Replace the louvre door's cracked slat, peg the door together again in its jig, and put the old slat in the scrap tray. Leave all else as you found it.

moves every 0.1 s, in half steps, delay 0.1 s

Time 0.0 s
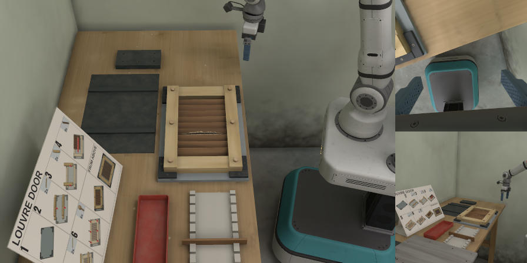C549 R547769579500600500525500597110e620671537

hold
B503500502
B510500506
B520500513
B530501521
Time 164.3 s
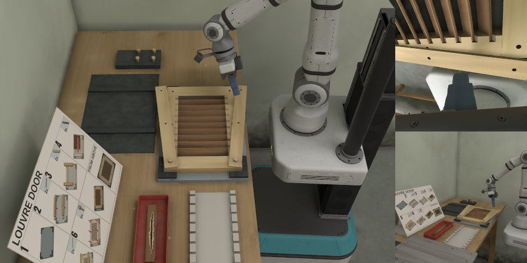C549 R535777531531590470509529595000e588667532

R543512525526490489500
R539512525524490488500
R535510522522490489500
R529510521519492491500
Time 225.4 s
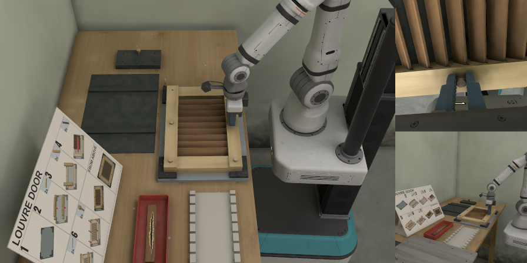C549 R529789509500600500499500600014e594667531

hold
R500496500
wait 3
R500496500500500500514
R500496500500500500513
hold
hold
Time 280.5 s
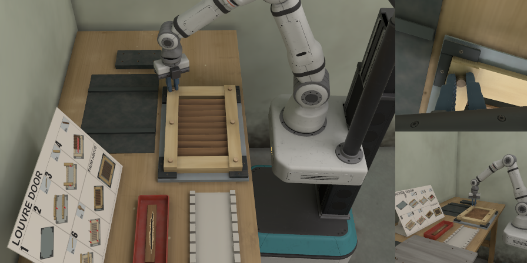C549 R479789548500600501592500538014e554676537

hold
hold
hold
hold
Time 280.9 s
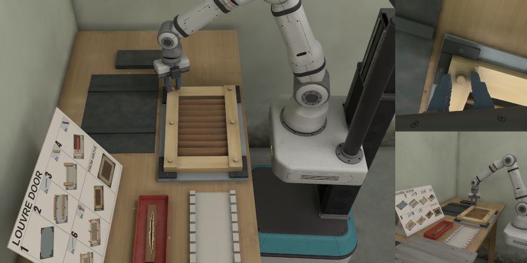C549 R479788548500600500592500538027e554676537

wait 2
R500494500
R500486500
R499476502
R501468502
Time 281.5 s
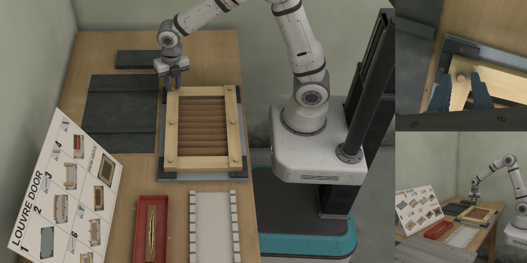C549 R479786548500600500592500538027e555675537

R501462502
R500462500
R498470499
R498480499
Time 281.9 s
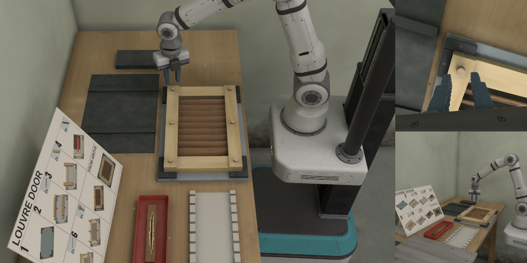C549 R479779548500600500592500538027e559674536

R500490500
hold
hold
hold
R501494496500500500540
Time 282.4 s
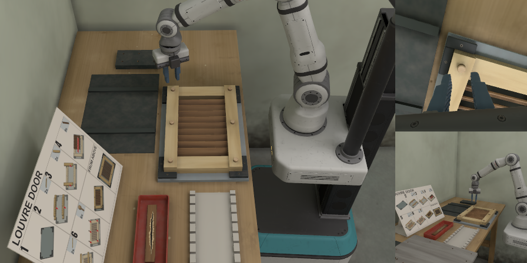C549 R479777548500600500592500538027e560674536

R504488495500500500540
R510480494500500500540
R514474494500500500540
R519462491500500500540
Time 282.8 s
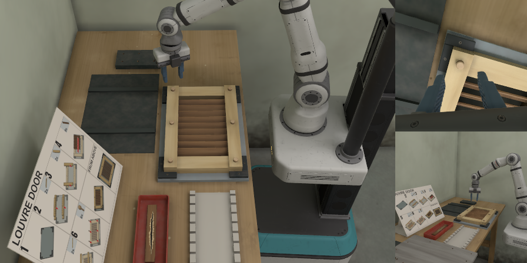C549 R480775547500600500592500538050e561673536

R522454488500500500540
R527448487500500500540
R531446486500500500538
R533442486
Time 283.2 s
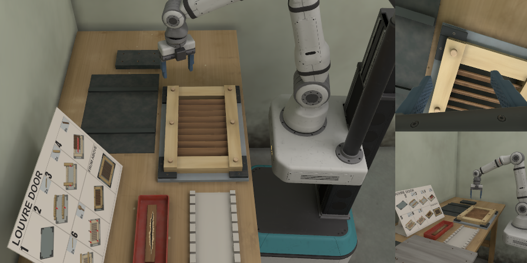C549 R485765545500600500592500538086e569671534

R533440486
R530444488
R526452489
R521462491
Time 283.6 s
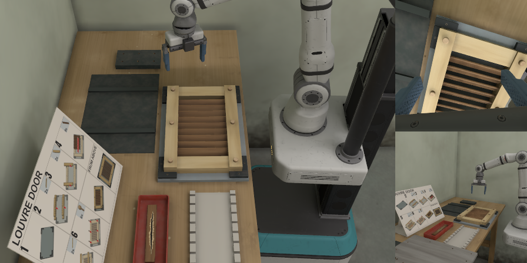C549 R492754542500600500592500538110e579668532

R517470492
R512478493
R509484496
R504492499
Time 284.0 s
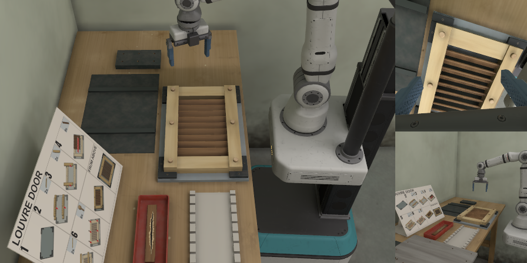C549 R495748541500600500592500538110e584668532

hold
hold
hold
hold
